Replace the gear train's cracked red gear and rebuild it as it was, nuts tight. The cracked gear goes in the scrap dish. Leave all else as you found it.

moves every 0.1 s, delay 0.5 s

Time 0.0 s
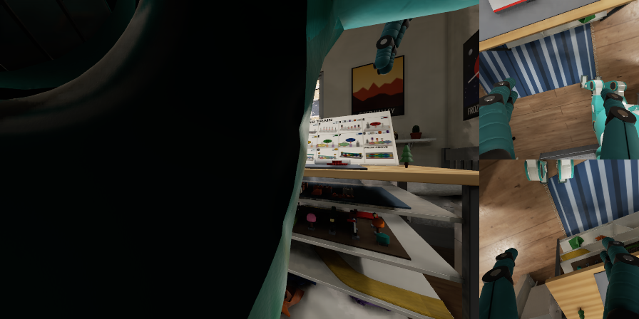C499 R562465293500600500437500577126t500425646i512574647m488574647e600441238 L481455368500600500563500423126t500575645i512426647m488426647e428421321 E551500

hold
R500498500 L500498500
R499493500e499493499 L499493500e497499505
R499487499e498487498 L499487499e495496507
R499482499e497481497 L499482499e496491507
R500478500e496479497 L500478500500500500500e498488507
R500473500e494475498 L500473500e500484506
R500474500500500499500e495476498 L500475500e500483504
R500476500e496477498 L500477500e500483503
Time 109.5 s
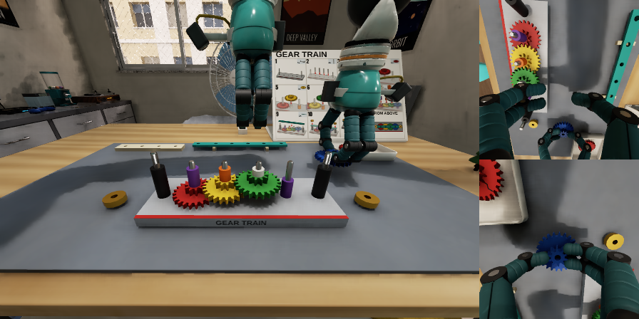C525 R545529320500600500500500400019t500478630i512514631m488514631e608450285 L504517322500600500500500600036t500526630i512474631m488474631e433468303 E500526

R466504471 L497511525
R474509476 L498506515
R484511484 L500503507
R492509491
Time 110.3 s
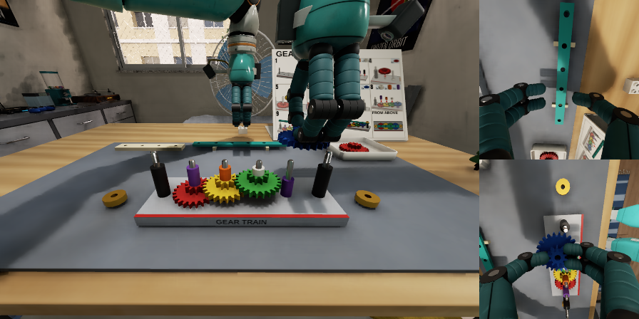C525 R519518298501600500500500400019t500478630i512514631m488514631e592444294 L501525352500600500500500600036t500527630i512474631m488474631e445470303 E500526

hold
hold
hold
R499502500500501500500 L499504499
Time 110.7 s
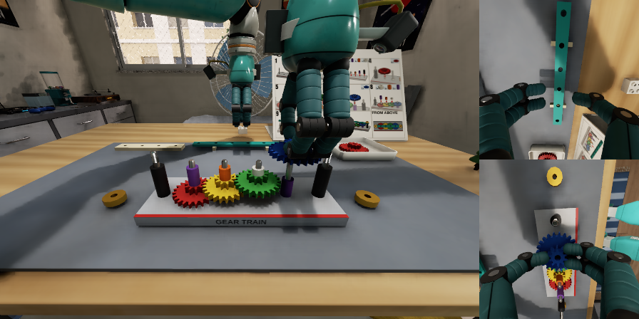C525 R518520297500600500500500400019t500478630i512514631m488514631e590445295 L501525352500600500500500600036t500527630i512474631m488474631e445469303 E500526

R499504501 L498510499
R499506501 L499518501
R500507500 L499524502
R500506499 L499526500
R500504500 L499524499
R500502500 L499518499
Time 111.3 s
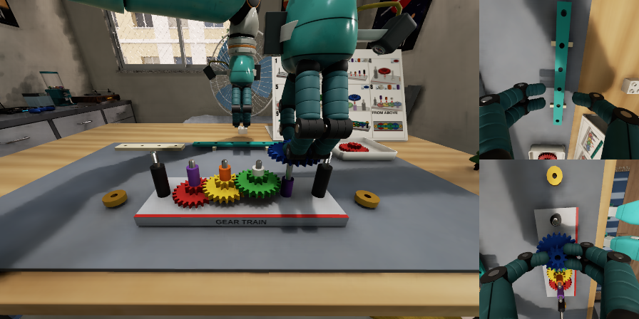C525 R518521297500600500499500400019t500478630i512514631m488514631e590445295 L501526352500600500500500600036t500527630i512474631m488474631e445471303 E500526

L499510500t500496500i500505500m500505500
L499505500t500495500
L499504499i500506500m500506500
Lt500497500i500506500m500506500
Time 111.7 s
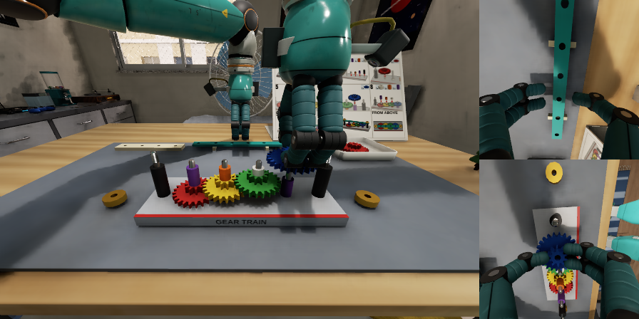C525 R517523297500600500499500400019t500478630i512514631m488514631e590447296 L501536352500600500500500600036t500527630i512474631m488474631e445476303 E500526

L500500500t500498500i500506500m500506500
Lt500498500i500506500m500506500
Lt500497500i500506500m500506500
Lt500501499i500503499m500506499
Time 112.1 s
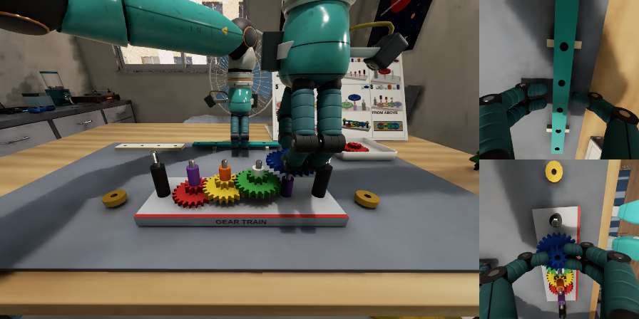C525 R518523297500600500499500400019t500478630i512514631m488514631e590447296 L500540352500600500500500600029t500523630i512478631m488477631e445478302 E500526

Lt500499499m500501499
R500501500t500504498i500496498 Lt500497498i500502498m500501498
R500504500t500506498i500495498m500496498 Lt500494497i500503498m500502498
R500507500m500495498
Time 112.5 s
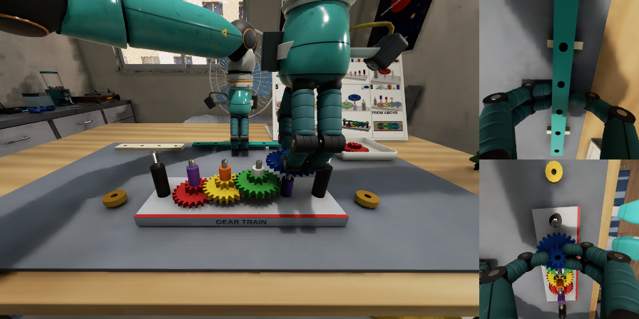C525 R518523297500600500499500400019t500478630i512514631m488514631e590447296 L500541352500600500500500600020t500521630i512484631m488484631e445478302 E500526

R500509500t500507498i500494498 Lt500494498i500505498m500505498
R500510501
R500509500i500494497m500495498e499502501
R501507500t500505498i500495498m500496499
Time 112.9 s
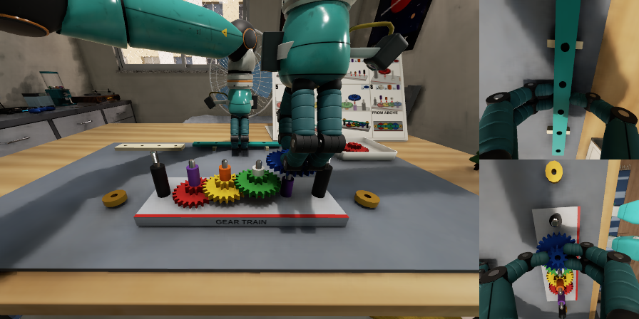C525 R518524297500600500499500400019t500478629i512513631m488514631e590447296 L500541352500600500500500600019t500521629i512485631m488485631e445478302 E500526

Rt500502499i500498499m500499499
R500502500t500499500i500501500m500501500
Rt500498500i500502500m500502500
Rt500496500i500504500m500503500
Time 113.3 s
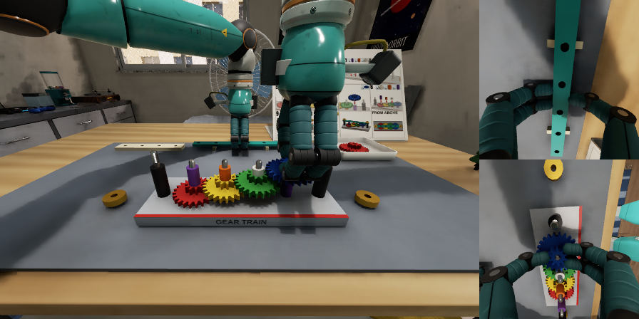C525 R518528297500600500499500400018t500479630i512513631m488514631e589449296 L500541352500600500500500600018t500520629i512486631m488485630e445478302 E500526

Rt500495500i500505500m500505500
Rt500491500i500513500m500512500
Rt500492501i500514500m500513500
Rt500493501i500513500m500512500
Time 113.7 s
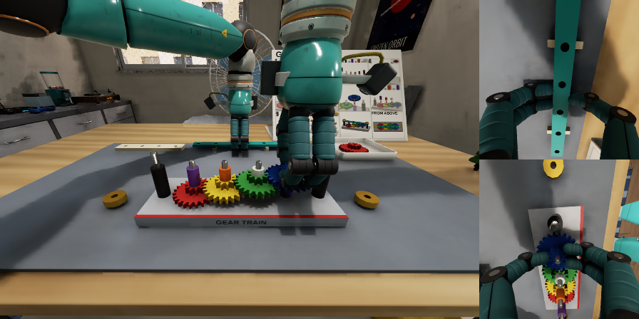C525 R518529297500600500499500400020t500477630i512514631m488515631e589450296 L500541352500600500500500600018t500520629i512486631m488485630e445478302 E500526

Rt500495501i500506500m500506500
Rt500500501i500500501m500500501
Ri500497501m500497501
R501500500t500503501 L500499500
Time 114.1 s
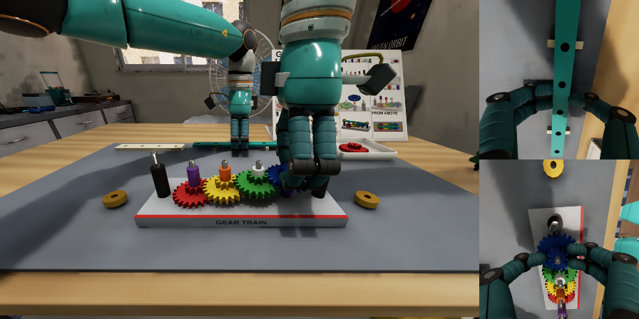C525 R518529297500600500499500400036t500471629i512523630m488524630e589450296 L500541352500600500500500600018t500520629i512486631m488485630e445478302 E500526

R501497500t500504500 L500495500
R501491501m500499500 L500488500
R501481501t500505499i500498499m500498499 L500475498
R503474501t500505498i500497498m500497498 L501464495
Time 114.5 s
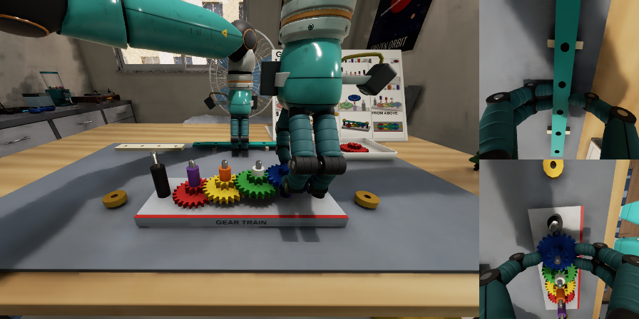C525 R518529297500600500499500400042t500468629i512528630m488528630e589450296 L500541352500600500500500600018t500520629i512486631m488485630e445478302 E500526

R509475501t500503499i500498499m500498499 L501459485
R517481500t500498500i500501500m500501500 L500462473499500500500
R527490500t500496501i500504501m500504501 L500472460
R535499501t500496501e533496480 L500484449
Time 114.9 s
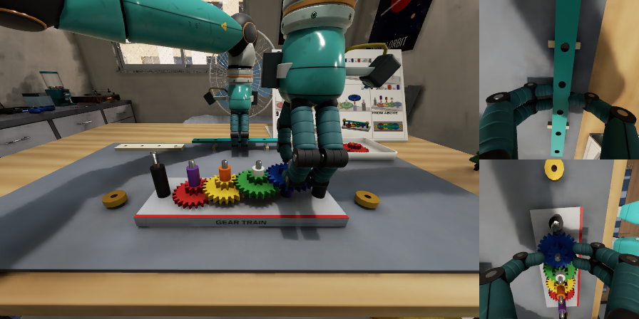C525 R518525297500600500499500400036t500473629i512526631m488526631e590447295 L500535352500600500500500600018t500520629i512486631m488486630e444475303 E500526

R541509501 L500494443
R543514499500499500500 L500498443
R538518498 L500500443
R529516498 L500499444
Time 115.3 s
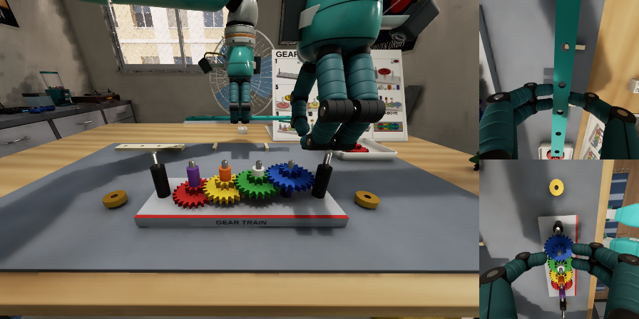C525 R525517298500600500499500400035t500473629i512525630m488525630e598443290 L501519341500600501500499600018t500520629i512486631m488486630e436468303 E500526

R519512498 L500502449
R510508499 L500506457
R504504499 L500507471
R501501500 L500505484
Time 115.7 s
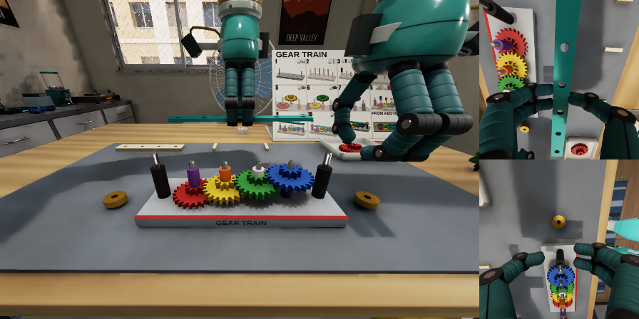C525 R542522298500600500500500400039t500471629i512528630m488528630e613446280 L501518317500600501500499600018t500520629i512486631m488486630e428469302 E500526

L500503493
L500502498
L500501500
hold
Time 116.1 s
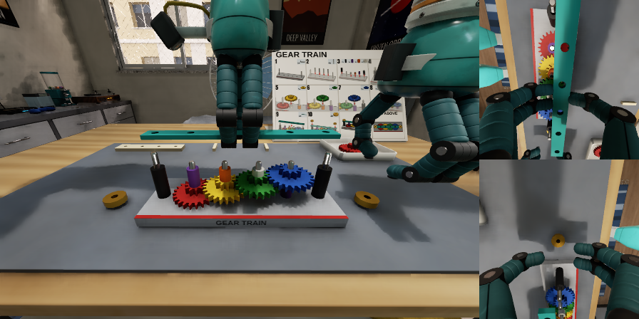C525 R548526297500600500500500400039t500471629i512528630m488528630e617447277 L500519299500600501500499600018t500520629i512486631m488486630e427471302 E500526

hold
L500503500
L501505501
L501506501
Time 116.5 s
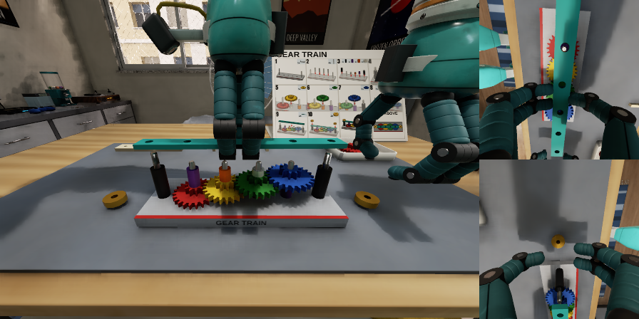C525 R548526297500600500500500400039t500471629i512528630m488528630e617447277 L500520297500600500500500600018t500520629i512486631m488486630e427472301 E500526

L501506501
L500506501
L500505500
hold
L501500500
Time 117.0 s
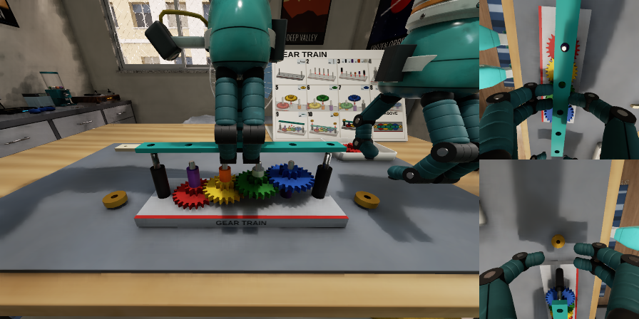C525 R548526297500600500500500400039t500471629i512528630m488528630e617447277 L501522297500600500500500600018t500520629i512486631m488486630e427473301 E500526

hold
hold
L500503500
L500506500
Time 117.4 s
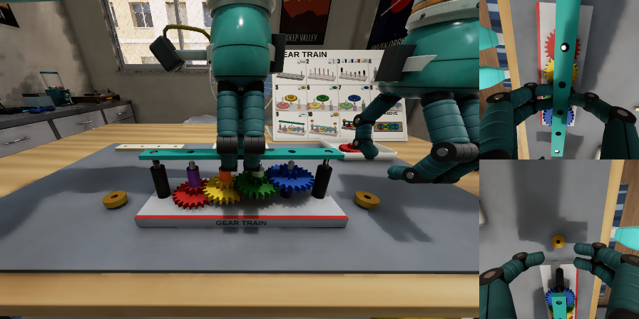C525 R548526297500600500500500400039t500471629i512528630m488528630e617447277 L501524297500600500500500600018t500520629i512486631m488486630e427474301 E500526

L501506500
L501504501
L500502501
L499501502
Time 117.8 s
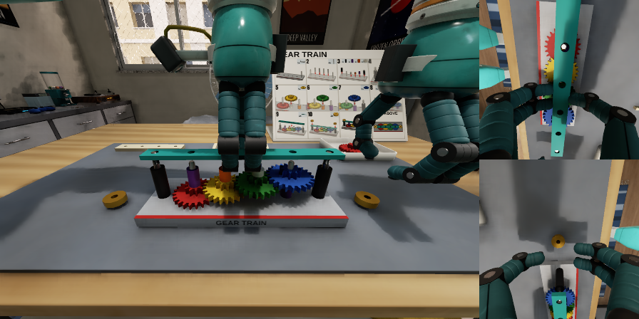C525 R548526297500600500500500400039t500471629i512528630m488528630e617447277 L501524297500600500500500600018t500520629i512486631m488486630e427474301 E500526

L498501501
L498502500
L500502500
L501501500
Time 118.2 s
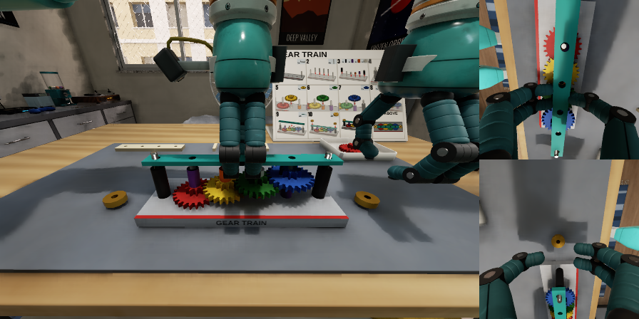C525 R548526297500600500500500400039t500471629i512528630m488528630e617447277 L501526297500600500500500600018t500520629i512486631m488485630e427475301 E500526

L501502500
L500504500
hold
hold
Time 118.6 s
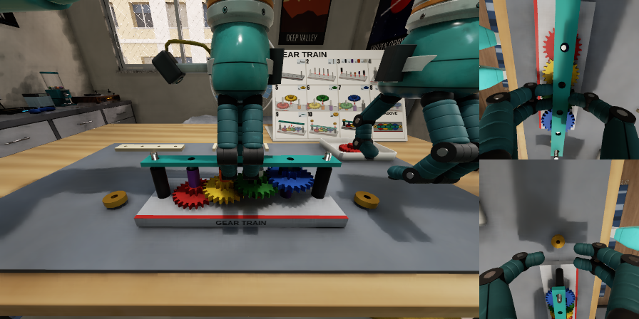C525 R548526297500600500500500400039t500471629i512528630m488528630e617447277 L501527297500600500500500600018t500520629i512485631m488485631e427476301 E500526

L500501500
L500500500
L501500500
L501500501
L499501500
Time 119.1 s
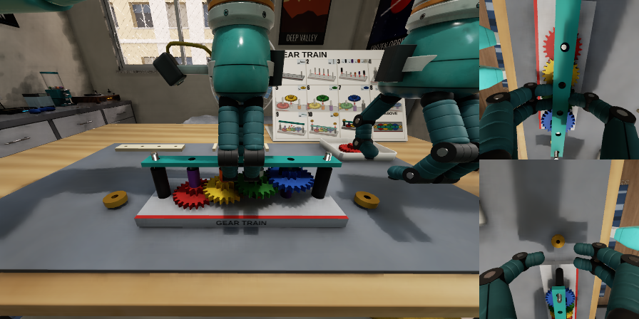C525 R548526297500600500500500400039t500471629i512528630m488528630e617447277 L501527297500600500500500600017t500520629i512486630m488486630e427476301 E500526

L498502500
L499503499
L501503499
L501503500
L500502502
L499503500
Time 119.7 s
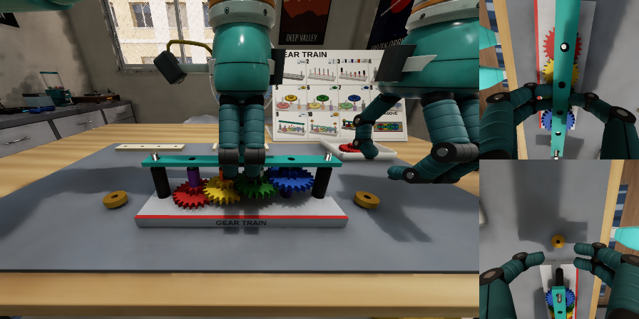C525 R548526297500600500500500400039t500471629i512528630m488528630e617447277 L501527297500600500500500600018t500520629i512486631m488485630e426476301 E500526

L499503499
L500503499
L501503500
L500503500
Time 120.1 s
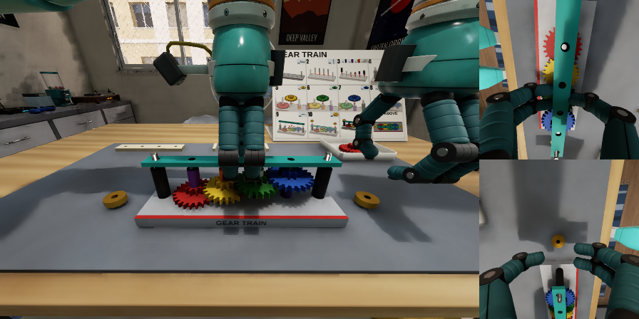C525 R548526297500600500500500400039t500471629i512528630m488528630e617447277 L501527297500600500500500600017t500520629i512486630m488486630e427476301 E500526

L499504499
hold
hold
hold
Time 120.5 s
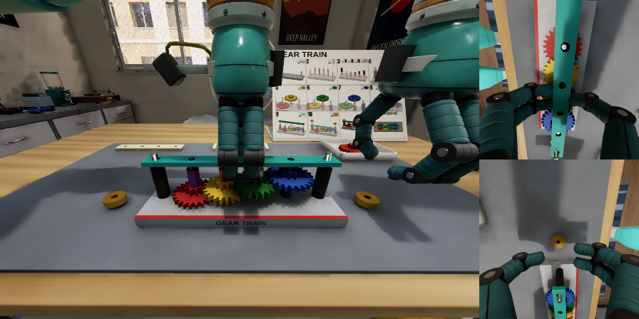C525 R548526297500600500500500400039t500471629i512528630m488528630e617447277 L501527297500600500500500600017t500520629i512486630m488486630e427476301 E500526

hold
hold
L501500499t500496498i500504499m500503499
Lt500499500i500501500m500501500
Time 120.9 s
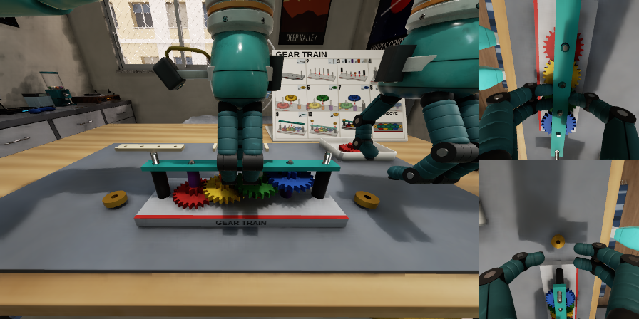C525 R548526297500600500500500400039t500471629i512528630m488528630e617447277 L501528297500600500500500600018t500520629i512486631m488485630e426476301 E500526

Lt500501500i500499500m500499500
Lt500502500i500498500m500498500
Lt500503500i500496500m500496500
Lt500504500i500495500m500495500
Lt500507500i500490499m500491499
Lt500504500m500492500
